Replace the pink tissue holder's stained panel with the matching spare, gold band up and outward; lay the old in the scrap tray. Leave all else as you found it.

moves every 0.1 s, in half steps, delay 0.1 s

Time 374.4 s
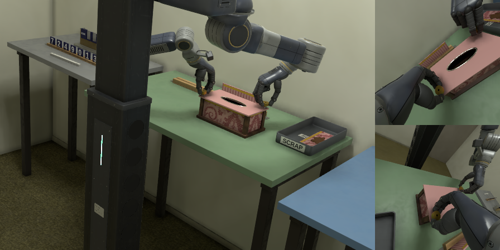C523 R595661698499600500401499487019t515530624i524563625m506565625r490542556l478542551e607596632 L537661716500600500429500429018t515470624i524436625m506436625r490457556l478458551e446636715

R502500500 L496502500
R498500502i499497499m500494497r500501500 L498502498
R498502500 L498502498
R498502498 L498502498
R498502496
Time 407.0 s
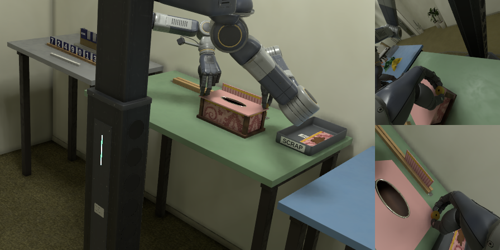C523 R595662698499600500549500587018t515530624i524564625m506564625r490543556l478542551e599625597 L537662716500600499486501599018t515470624i524437625m506437625r490458556l478459551e459604743

R502498498500548498500t500502500i500499500m500499500 L498498498500546500500t500499500i500501500m500501500
R502498498500502500500t500499500i500501500m500502500 L498500498502500500500t500501500i500499500m500499500e502496502
R500498498500448500500t500498500i500503500m500503500 L498500498502448500500t500502500i500497500m500497500e452506501
R500500498500414500500t500498499i500504500m500504500 L498500498500414500500t500503500i500496500m500496500
R500498498500402500500t499497500i500505500m500505500r500499501l500499501e541448454 L498500498500404500500t500503500i500496500m500496500e405524485
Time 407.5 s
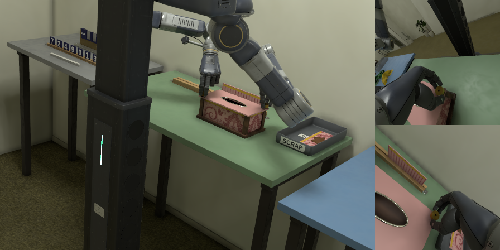C523 R595662698499600500553501585024t515527624i524566625m506566625r490543556l478542551e596628601 L537662716500600500490500599023t515473624i524435625m506434625r490458556l478459551e465602744

R498498498502402500500t500496500i500503500r500497503 L498498500500404500500i500496500m500497500r500501502l500501501
R500498500502406500500i500502500r500498506l501498505 L500498500500408500500t500502500m500498500r501503503l500501504e417510479
R500498500502408502500r500499504l501499504 L500498498500410500500i499498500r500501506l500501503
R500496500502412502500r500500503 L498498498500414500500m500499500r500500504l501501505
R500496500502414502500r500500502l500500502 L498498498500416500500r500500503l501501504
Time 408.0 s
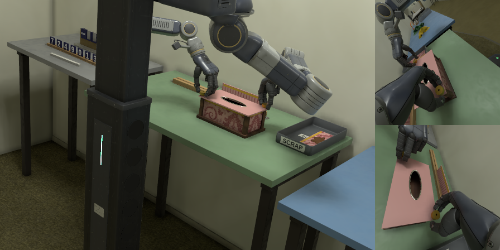C523 R595662697500600499462501592032t515524624i524570625m506571625r490540561l479540555e606614598 L537662716499600500413499550031t515476624i524430626m506430625r490460562l478460555e439607737

R500498500502414502500r500500502 L498500496500416500500r500500502l501501504
R498498500502414500500r500500502l500500502 L500500496500416500500r500500502
R498498498502412500500t500504500i500496500m500495500r500500503l500500503 L500498498500412500500t500496500i500505500m500505500r500500503
R500500498502408500500e501464592 L500498500500406500500
R500500498500404500500t500504500i500496500m500495500 L500498502502402500500i500506500m500505500
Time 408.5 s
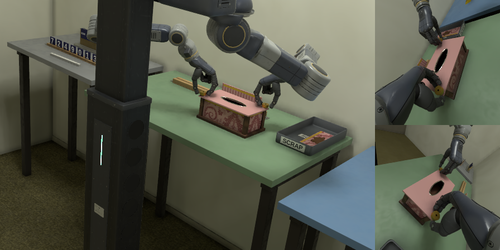C523 R595662698499600500410499543028t515525624i524568625m506568625r490540565l478539559e608610612 L537662716500600499402499480027t515474624i524432626m507432625r490460565l479461559e435615730

R500498500500404498500t500504500i500496500m500496500 L500500502502402502500t500497500i500504500m500504500
R500498498500424500500i500496500m500499500 L498500500502422502500
R500498498500462500500t500501500i499500500m500499499 L496500498502460502500m500501499
R500500496500512500500t500507498i499498499m500496498r500500498l501500499e506498492 L498502498502510502500t501493498i499504498m500503498r500500499l500500499
R500500496500560498500t501512496i499495498m500493497r500500497l501500497 L498502498500560502500t502488497i499507498m499506498r500500497l501500497
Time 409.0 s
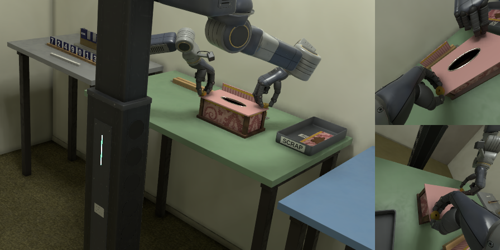C523 R595662698499600500401499484021t515529624i524565625m506565625r490540566l478540559e604602633 L537661716501600500431500427021t515472624i524437626m507436625r490460566l479461559e447634718

R500500496500590498500t501513496i499493498m500492497 L498500498500590500500t501491498i499505499m500504499
R498498498500598500500t502513496i499493498m499491497r500500497l501500497e512538399 L498500498500598500500t500490498i499506499m500504499r500500497l501499497
R500498498500596500500r500500497 L496500498500596500500t500489497i499507498m500505498r500500497
R500498498502592500500l500500498 L498500498498590500500t500488496i499509497m500506497l500500498
R500498498502588500500r500500497l500500498e496522422 L498500498498586500500t500487496m500507497r500500497l500500498
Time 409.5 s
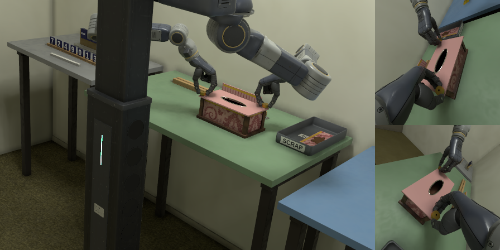C523 R595662698500600499425500566018t515531624i523564625m506564625r491540561l479540555e607612607 L537662716499600500400499508018t515470624i524437626m506437625r490460561l479460555e435609734

R500498498502586500500 L498500500498584498500l500500498e528454533
R500498498500584500500r499501497l500501498 L498498500498584498500r500499497l500499498
R500498498500584500500 L498498500500586498500
R500498498500586500500 L500500498500586498500
R500498498500588500500r500501499l500501499 L498500498500588500500r500499499l500499499e577496520
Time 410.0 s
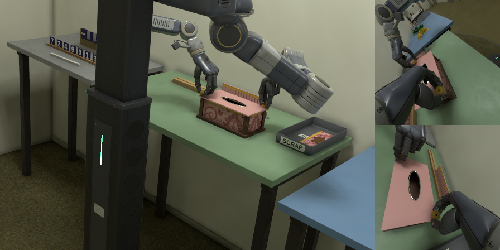C523 R595662698499600500487500599018t515531624i523564625m506564625r490541557l479541552e606614596 L537662716500600500429500570018t515470624i524437625m506437625r490459557l479460552e443603740

R500498498500590500500 L498498498500592500500
R500498500500594498500 L500498498500594500500t501492498i499506498m500505499l500499499e597484517
R502498500500596498500r500501499l500500499 L498498498500596500500r499499499
R502496498500578498500t500507498i500497499m500496499 L498498498500576500500t500496499i500503499m500502499r500499500
R502496498500540498500t500501500i500501500m500501500r500499500l500500501 L498498498500538500500t500499500i500500501m500500499r500501500
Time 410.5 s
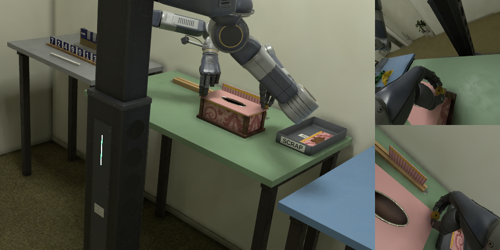C523 R595662698499600500565500576018t516530624i523563625m506563625r490542556l478542551e599625601 L537662716500600500507500600019t515471624i524438625m506437625r490458556l478458551e465601744

R502498498500490500500t500499500i500502500m500502500r500499501l500500501 L498500498500488500500t500501500i500498500m500498500r500501500e492496502
R500498498500440500500t500498500i500503500m500503500 L498500498500440500500t500502500i500497500m500497500
R498498498500410500500t500498499i500504500m500504500e533458446 L498498498500412500500t500503500i500496500m500496500
R498498498502402500500t500498500m500504500 L500498498500404500500t500503500i500496500m500496500
R500498498502406500500t500498500m500503500r500500502l501500501 L500500498500408500500i500496500r500500502l500501501e415510483
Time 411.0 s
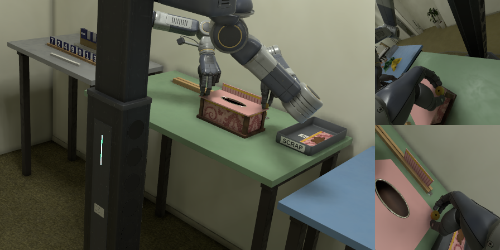C523 R595662698500600499534501594026t516527624i524568625m506567625r490541557l478541552e601623598 L537662716500600500469500595026t515474624i524433626m507432625r490459556l478458551e459602744

R502498500502410502500t499498500i500501500m500502500r500499504l500500501 L500500498500412500500r500499504l501502505
R502498500502412502500t499498500i500501500l501498503 L498498500500414500500t500501500m500499500r500500505l500501503
R500498500502412502500r500500506l500499503 L498498498500414500500l501502503
R500496500502412500500m501501500r500500504 L498500496498414500500l501502503e452540465
R500496500502414500500i500501500r500501503l501498503 L498500496498414500500r500500502e465578446
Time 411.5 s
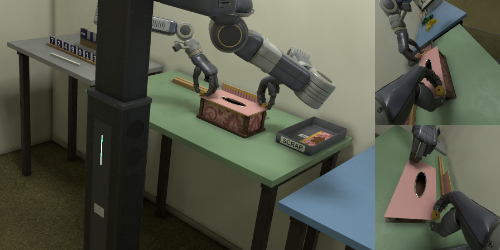C523 R595662697500600499453501588030t515524624i524569625m506570625r490540563l478540555e608611598 L537662716500600500409499542031t515476624i524430626m507430625r490459562l479461555e439603739

R500498500502416502500m501500500r500500502l501499504 L500498500500414500500i500502500r500501504l500500504
R500498500502412502500t500503500i500497500m500495500 L500498500502412502500t501496500i500506500m500505500
R498500498502406500500 L500500500502406502500e527590440
R498500498500404498500m500495500 L500500502502402502500i500505499m500505500
R500498498500404498500t500503500i500497500m500496500 L498500500502402502500t500497500m500504500
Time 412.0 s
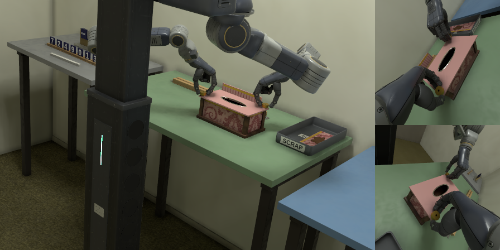C523 R595662698499600500403499524025t515526624i524567625m507566625r490540566l479539559e608606618 L537662716500600499408500461023t515473624i524435626m507434625r490460566l479461560e436624724

R500498498500426500500i500497500m500501500e478468581 L498500500502426502500t500501500m499500500
R500498498500466500500t500503501i500497501m500501500 L498500498500464502500t501494499i499503500m500502499r500500499l500499499
R500498496500520500500t500501500i500501500m500498499 L498502498500518502500t501488497i499506499m500505498r500500497l501500497
R500500496500570500500t500506499i499498499m499494499r500500498l500500499 L498502498502572500500t501490498i499505499m500504499l501500497e443442547
R500500496500598500500t501507498i499497499r500500497l500500497 L496500498502600500500t500493498i499504499m500502499r500500497l501500497
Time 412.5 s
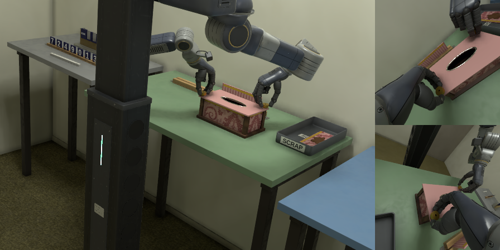C523 R595661698499600500400499506021t515529624i524565625m506565625r490540565l479539559e607603626 L537662716500600500417500445019t515472624i524438625m506437625r490460563l479461557e441632719

R500500498500604500500t501505499i500498500l501500497e514534393 L496502496500604500500t500491498m500502499r500500497l501500497
R500500498500600500500t502507498i500498499m500494498r500500497 L498502498498600500500t500490497i499507498m500504498r500500497e476400567
R500500498500594500500t502508498i500497499r500500497l501501498 L498500500498592500500t500489497m500506498r500500497l500500498
R500498498500590500500t502510497i499496499m500493497l500500498 L498500502500588500500t501488497i499508497r500499497l500500498
R500500498500590500500t501511497i499495499r500500497l500500498 L498500502500590498500l500499498
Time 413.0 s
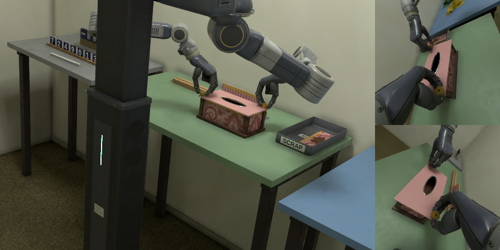C523 R595662698499600499436500577019t515530624i524564625m506564625r490540561l479540555e608610605 L537662716499600500402499522018t515470624i524437625m506436625r491460559l479461554e435611733

R498500498500590500500m500492497l500500498e475542453 L498500500500592498500t500489497
R498498500502570500500i499494498r500501497l500501498e464556474 L500498500498572498500r499499498l500499499
R500498500502536500500l500501498 L500498500498536498500
Rt501512496m500493497
Ri499496499r499501499l500501499 L498498498500502500500r500498499l500499499
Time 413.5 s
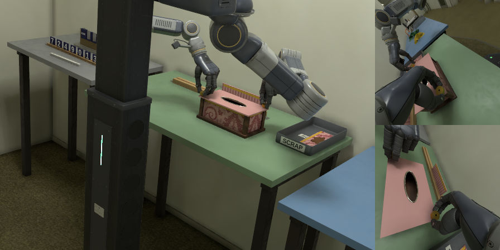C523 R595662698499600501489499599018t515530624i524563625m506563625r491541557l479541552e603619595 L537662716500600499430501572018t516470624i524437625m506437625r490459557l479460552e444605740

hold
hold
R500498498498538500500r500501499l500501499
R498498498498574500500
R498498498500588498500
